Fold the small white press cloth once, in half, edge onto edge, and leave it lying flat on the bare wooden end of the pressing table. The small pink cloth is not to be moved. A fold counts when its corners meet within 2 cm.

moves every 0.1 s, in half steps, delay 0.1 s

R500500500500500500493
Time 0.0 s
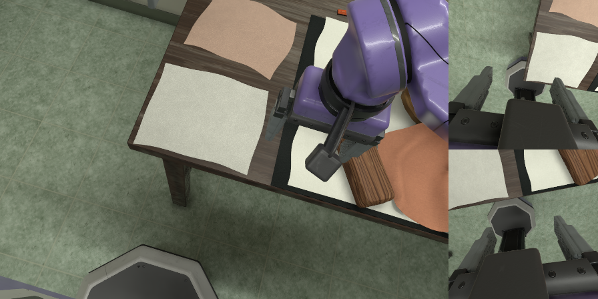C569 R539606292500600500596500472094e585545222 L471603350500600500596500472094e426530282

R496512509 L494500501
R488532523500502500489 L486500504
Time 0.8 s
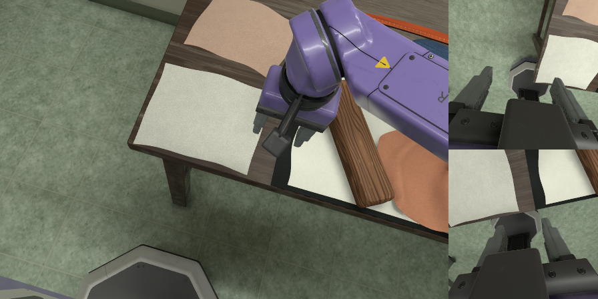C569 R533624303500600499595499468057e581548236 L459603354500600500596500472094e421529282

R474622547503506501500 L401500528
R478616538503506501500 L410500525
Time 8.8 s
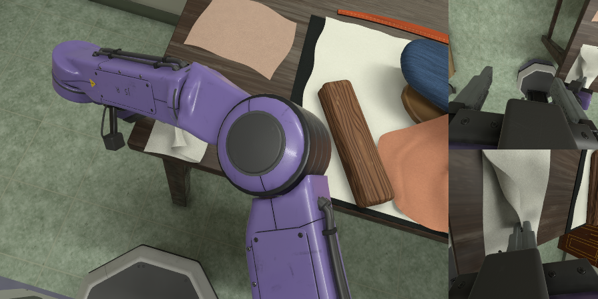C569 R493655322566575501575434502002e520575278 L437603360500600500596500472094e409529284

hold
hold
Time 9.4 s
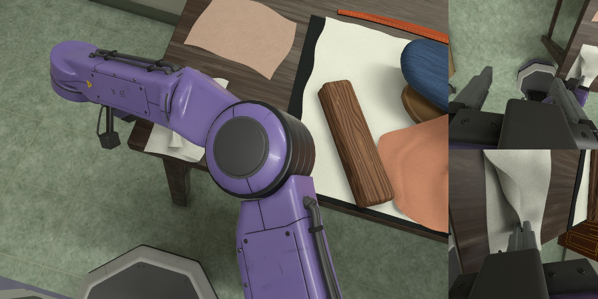C569 R493656322567574499574433500005e517579278 L438603360500600500596500472094e409529284

R506488494501506522500
R500494500500512532505
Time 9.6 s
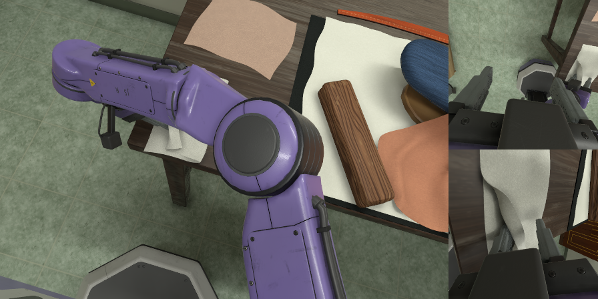C569 R493655322564577499577436499040e521577278 L437603360500600500596500472094e409529284

R493502504501514534500
R492506510503514533505
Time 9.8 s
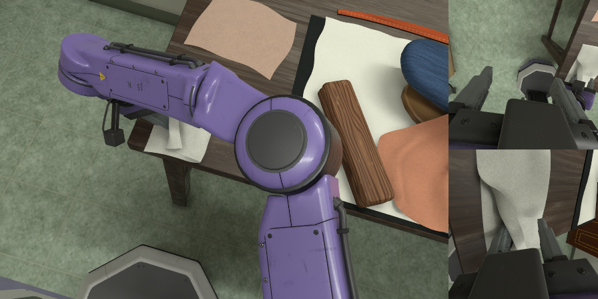C569 R493654322558582498582442497045e524577279 L438603360500600500596500472094e409529284

R491506512503512529500
R491506512503512529500
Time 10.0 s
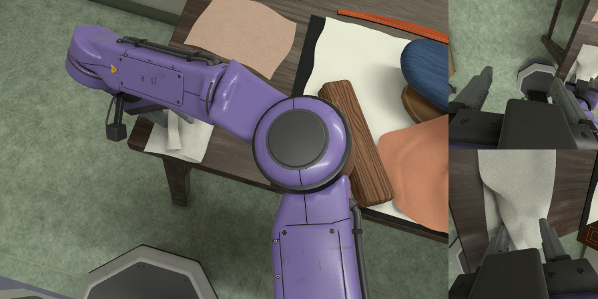C569 R492655322550586496586450493050e528578279 L438603360500600500596500472094e409529284

R489506513502510527500
R492506514503510526500
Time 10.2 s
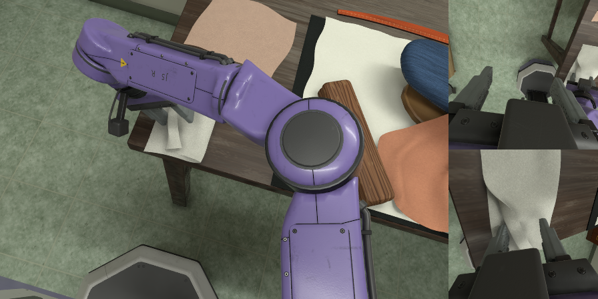C569 R492655323543590495589456490050e532579279 L438603360500600500596500472094e409529284

R492506514503510526500
R492506514506510526500
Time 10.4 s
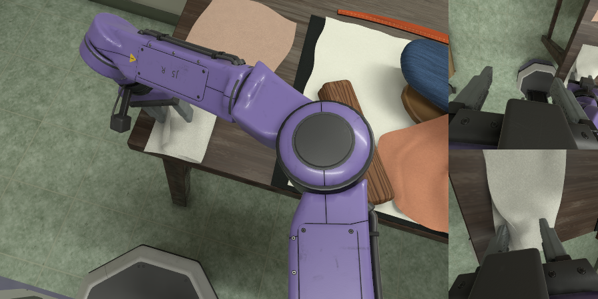C569 R491656325537593495592463487050e534581279 L438603360500600500596500472094e409529284

R491506512505510525500
R491506512505510525500
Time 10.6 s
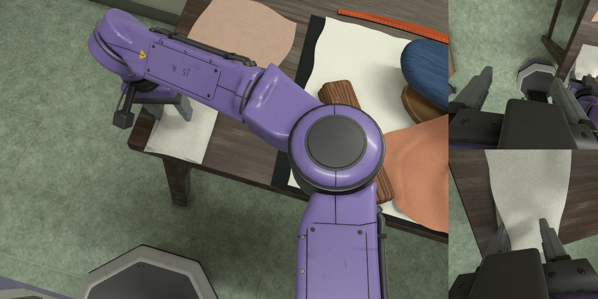C569 R490657326528596495594472483050e539583279 L438603360500600500596500472094e409529284

R489508513505510525500
R488510512506510526500
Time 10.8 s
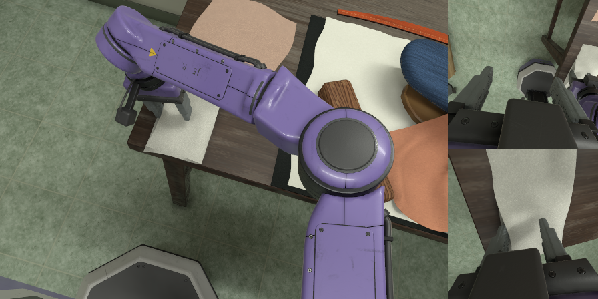C569 R489657327521598496596478480050e542585278 L438603360500600500596500472094e409529284

R482512513508508533500
R475512512509504539500
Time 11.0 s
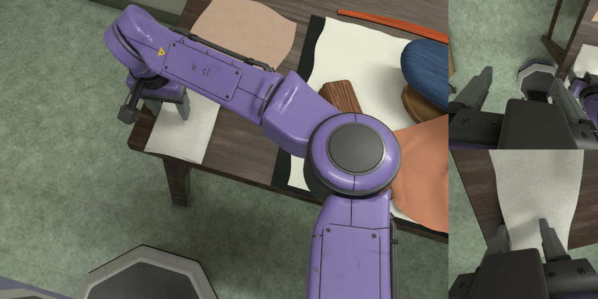C569 R488658328516599496596484478050e543586278 L438603360500600500596500472094e409529284

R466510513509502539500
R461504513510500536500
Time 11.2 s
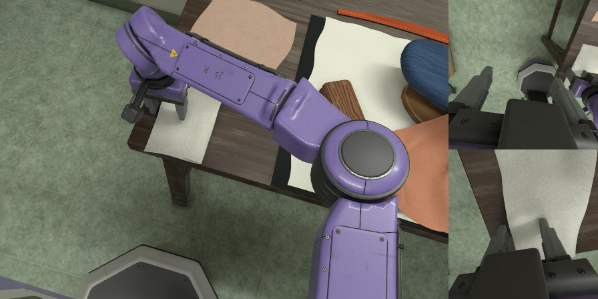C569 R486659329505600499597495477050e547589277 L438603360500600500596500472094e409529284

R456500512507500528500
R452494512505500520510
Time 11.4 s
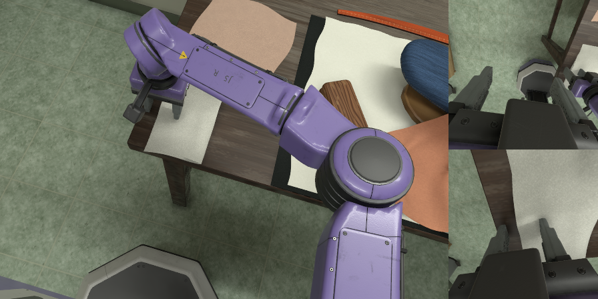C569 R483659330495600501597505477050e550592276 L438603360500600500596500472094e409529284

R449474509e476508507
R448450503501500502522
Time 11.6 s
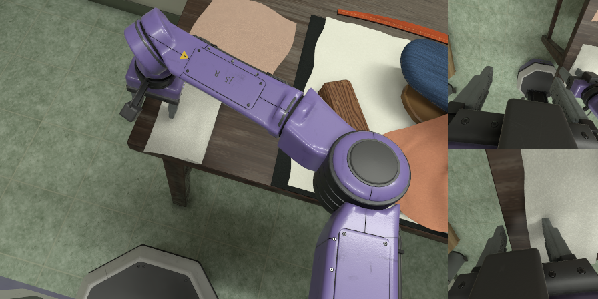C569 R479659331490599502597511477060e550594276 L438603360500600500596500472094e409529284

R448420494499500494500
R446398487497500488514
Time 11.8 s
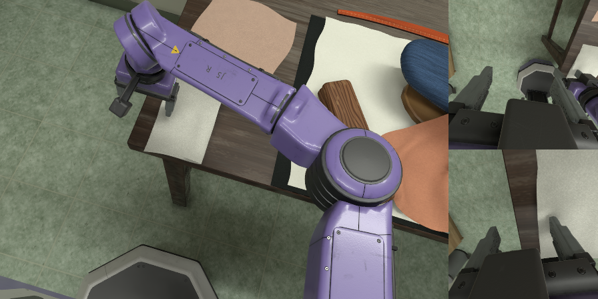C569 R475655331489599502597511477080e547594277 L438603360500600500596500472094e409529284

R443386482495500484500
R442384481494500482500
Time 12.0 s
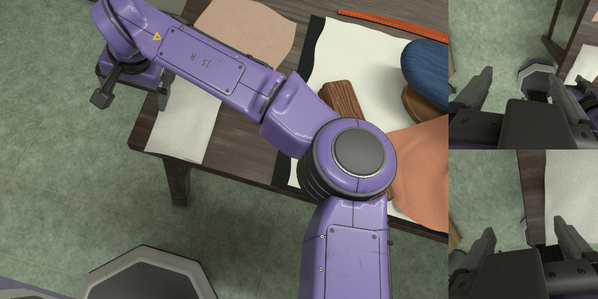C569 R471646330493600501597507477094e543589278 L438603360500600500596500472094e409529284

R448398479496500486500
R458416480
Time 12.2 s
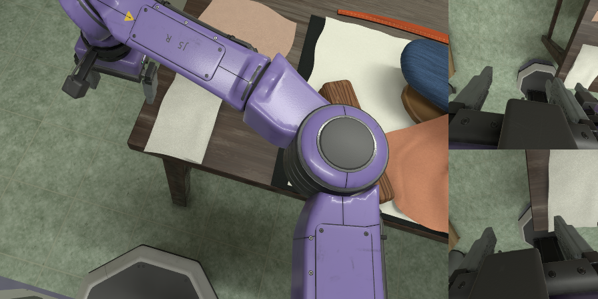C569 R466637328498600500597502477094e537582279 L438603360500600500596500472094e409529284

R475446485
hold
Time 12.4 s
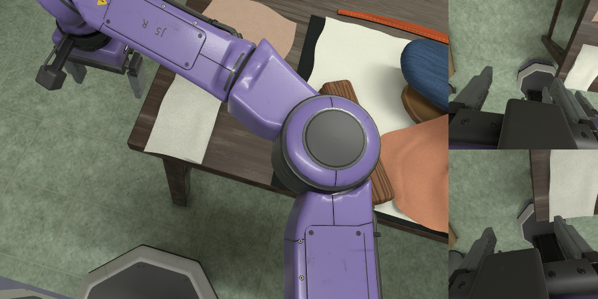C569 R462629326500600500597500477094e531576278 L437603360500600500596500472094e409529284

hold
hold
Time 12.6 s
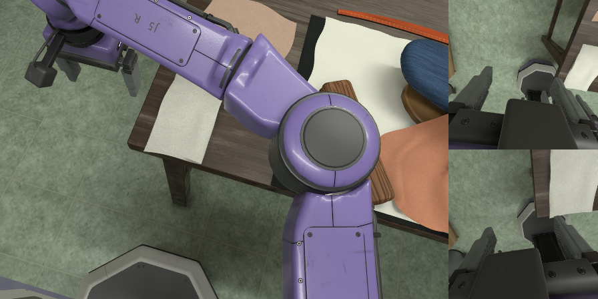C569 R462628326500600500597500476094e531575278 L438603360500600500596500472094e409529284

hold
hold
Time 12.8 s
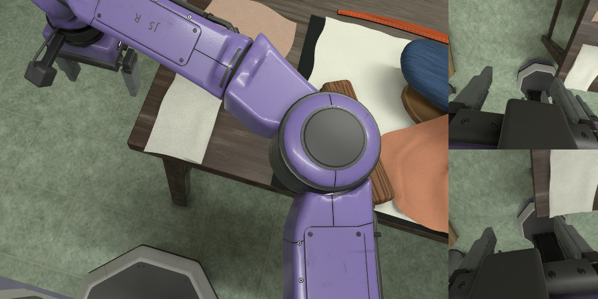C569 R462628326500600500597500477094e531575278 L438603360500600500596500472094e409529284

hold
hold
